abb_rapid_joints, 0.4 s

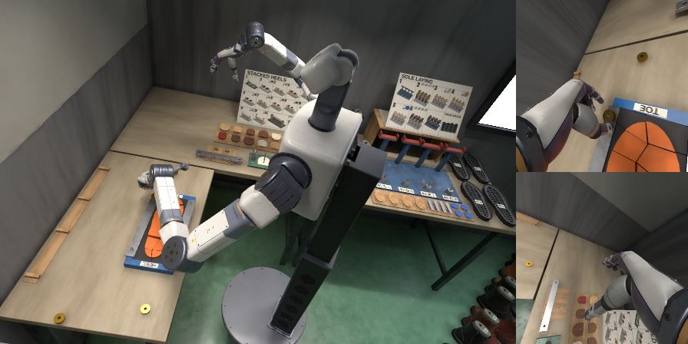R joints 72 62 -43 112 -112 94 -141, 538 -317 432, 0 0 -100, 100 0 0, 96, tips 15 -12 123, 21 106 124, 4 106 125, -13 107 122, -28 104 102. L joints 33 29 -49 93 30 -61 21, 579 109 70, 0 0 -100, -91 42 0, 28, tips 16 -17 124, 15 -76 125, 7 -44 74, -10 -40 66, -21 -39 59. Torso joints 815. Camera -39 786 1066, 22 -70 -68, -89 -43 16
T_ROB_R: MoveAbsJ [72.3,62.3,-43.2,112.3,-112.3,94.3,-140.8], vmax, fine, tool0;
T_ROB_R: g_MoveTo 96.0;
T_ROB_R: Set_thumb [15.0,-12.0,123.1];
T_ROB_R: Set_index [21.1,105.6,124.2];
T_ROB_R: Set_middle [4.0,106.2,125.3];
T_ROB_R: Set_ring [-12.5,106.7,121.6];
T_ROB_R: Set_little [-28.1,104.4,102.2];
T_ROB_L: MoveAbsJ [33.4,28.9,-48.9,93.1,30.0,-60.6,21.5], vmax, fine, tool0;
T_ROB_L: g_MoveTo 28.2;
T_ROB_L: Set_thumb [15.7,-16.8,124.4];
T_ROB_L: Set_index [15.1,-76.4,125.3];
T_ROB_L: Set_middle [6.6,-43.6,73.7];
T_ROB_L: Set_ring [-9.9,-40.1,66.2];
T_ROB_L: Set_little [-21.1,-38.7,59.4];
Set_torso [815.2];

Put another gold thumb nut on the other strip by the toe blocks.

T_ROB_L: MoveAbsJ [35.9,19.3,-50.4,88.4,22.3,-65.0,27.8], vmax, fine, tool0;
T_ROB_L: Set_thumb [15.6,-16.9,124.4];
T_ROB_L: Set_index [15.8,-76.3,125.4];
T_ROB_L: Set_middle [6.3,-43.5,73.5];
T_ROB_L: Set_ring [-9.9,-40.1,66.0];
T_ROB_L: Set_little [-20.9,-38.7,59.4];
